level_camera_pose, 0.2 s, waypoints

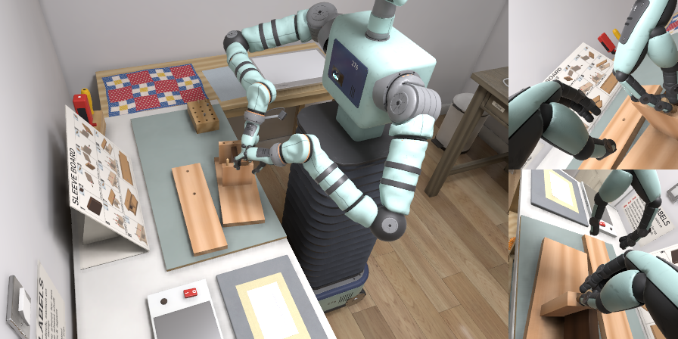R 26 861 925, 0 100 0, -42 0 -91, 0, tips 13 36 104, 20 47 106, 5 44 104. L 18 825 839, -33 93 15, 93 35 -12, 36, tips 13 -15 105, 18 -64 106, 4 -64 105. Base. Camera 1867, 3 70 71, 100 -5 0
R506715481500600500458500409000t500500500i500500500m500500500 L505706460467593515593535488036t500500500i500500500m500500500 B500500500

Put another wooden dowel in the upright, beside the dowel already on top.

R506716481500600500458500409000t501506497i499496499m500498499 L505706460467593515593535488037t500501500m500499500
